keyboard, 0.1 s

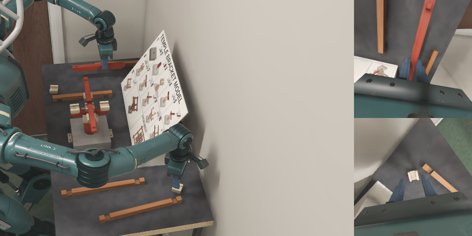R 150 1298 937, 10 99 -3, -32 0 -95, 42. L -145 1287 1459, 0 100 0, -23 0 97, 15. Base. Camera 2200, 8 73 68, 99 -11 0

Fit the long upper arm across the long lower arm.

L> r3 s1 x7
